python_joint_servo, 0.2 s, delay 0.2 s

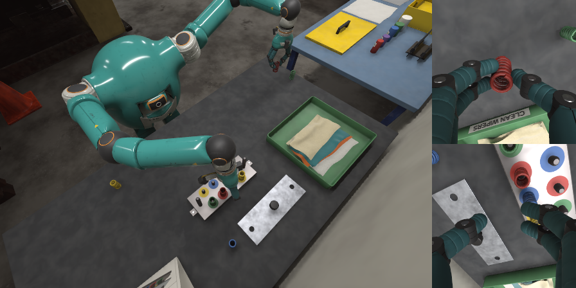R joints 124 30 -69 48 90 -95 -115, 656 -16 144, 11 5 -99, -94 33 -9, 37, tips 0 -27 145, 12 26 146, -12 26 146. L joints 109 126 -78 103 -72 94 67, 353 555 154, 0 0 -100, 43 90 0, 15, tips 0 16 146, 12 -14 146, -12 -19 147. Torso joints 378. Base. Camera 810 -165 777, -42 30 -86, 64 77 -5
right.servo_j([2.166, 0.519, -1.207, 0.839, 1.566, -1.652, -2.006])
right.gripper.move(0.037)
right.move_thumb(0.000, -0.027, 0.145)
right.move_index(0.012, 0.026, 0.146)
right.move_middle(-0.012, 0.026, 0.146)
left.servo_j([1.905, 2.199, -1.366, 1.790, -1.249, 1.643, 1.177])
left.gripper.move(0.015)
left.move_thumb(0.000, 0.016, 0.146)
left.move_index(0.012, -0.014, 0.146)
left.move_middle(-0.012, -0.019, 0.147)
torso.move(0.378)
base.move(0.000, 0.000, 0.000)

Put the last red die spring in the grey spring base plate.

right.servo_j([2.144, 0.579, -1.203, 0.863, 1.508, -1.579, -1.821])
right.gripper.move(0.036)
right.move_middle(-0.012, 0.027, 0.146)
left.servo_j([1.901, 2.047, -1.238, 1.935, -1.219, 1.664, 1.408])
left.gripper.move(0.000)
left.move_thumb(0.000, 0.007, 0.143)
left.move_index(0.012, -0.008, 0.144)
left.move_middle(-0.012, -0.011, 0.145)
